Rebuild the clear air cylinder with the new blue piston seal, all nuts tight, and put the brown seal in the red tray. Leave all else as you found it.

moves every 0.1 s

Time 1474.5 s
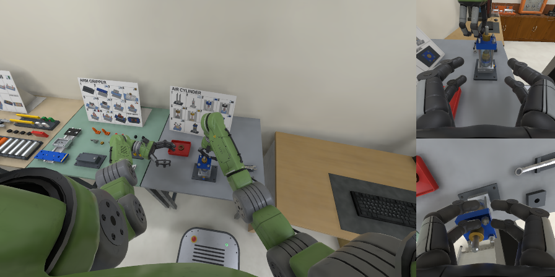C554 R506672349500600500592500460015t519485630i518515630m482516631r482484631e535619278 L453669348595526485485500401073t518544647i518456647m482457647r482544646e428617297

Rt500505500i500495500m500494500r500505500
Rr500505500
Rt500504500i500495500m500494499r500502500
Rt500503500i500495500m500499499r500500499
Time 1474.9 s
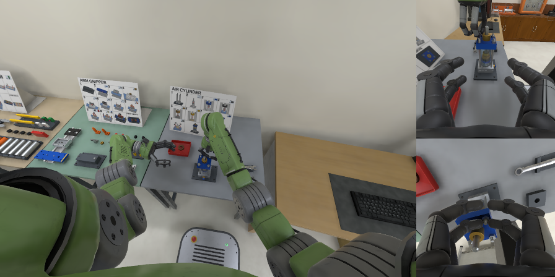C554 R506672349500600500591500459004t519490631i518510631m482512632r482487631e535619278 L453669348595526485485500401073t518544647i518456647m482457647r482544646e428617297

Rt500503500i500495500
Rt500504500i500495500
Rt500504500
Rt500499499i500499499m500499499
Rt500502497i500495496m500494497r500506497
R501499499
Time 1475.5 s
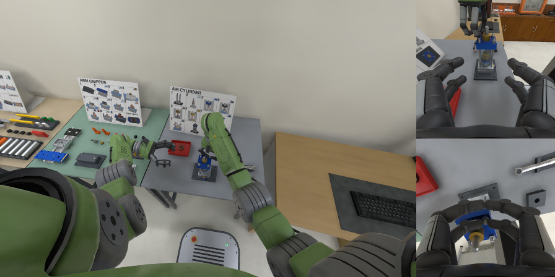C554 R506672349500600500591500459000t519492631i518506631m482511630r482487630e535619278 L453669348595526485485500401073t518544647i518456647m482457647r482544646e428617297

Ri500495497
R501499499500503500500t500503499i500495497m500493497r500507497
R503499497500519500500i500494497m500492497
R506499496500537500500t500504498i500493497m500491496r500508496
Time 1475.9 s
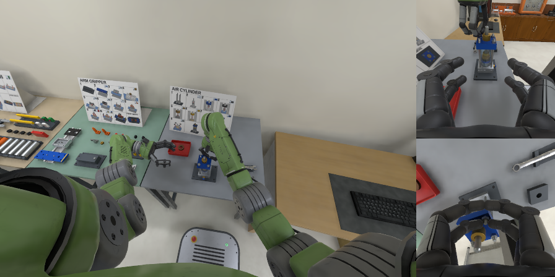C554 R506672349500600500583500444000t519493630i518505630m482511631r482487631e535619278 L453669348595526485485500401073t518544647i518456647m482457647r482544646e428617297

R506500494500547500500i500492496m500490495r500509495
R506500493500548499500t500505497i500492495r500510495
R505500492500548499500t500506497i500491495m500489494r500511495
R504500493500545500500t500506496i500491494m500489493r500512493
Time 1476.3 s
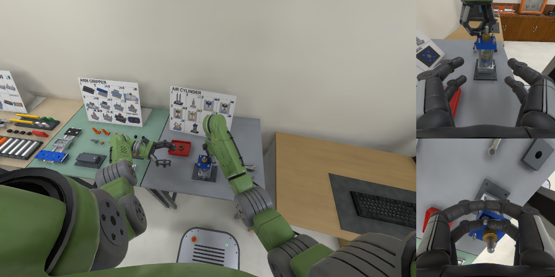C554 R508672346500600500528500404000t519493630i518504630m482511631r482487631e536623276 L454669348595526485485500401073t518544647i518456647m482457647r482544646e428617297

R503500495500530500500t500507496i500490494m500488493r500513493
Ri500489493m500487492
Rt500507495i500488492m500486491r500514492
Rt500508495m500485491r500515491
Ri500488492
Rt500504497i500493495m500489494r500511494
Rt500497500i500503499m500498498r500503498
